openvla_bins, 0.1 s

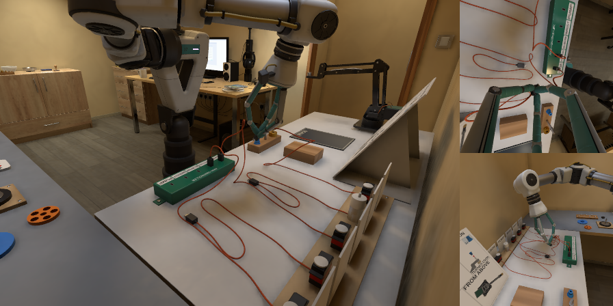R 77 -57 669, -23 77 60, -38 -64 67, 5, tips 0 -11 198, 1 1 197, -12 8 199. Camera 358, 1 -91 -40

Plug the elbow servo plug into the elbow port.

117 126 125 129 123 115 10 128 128 128 130 128 128 129 127 127
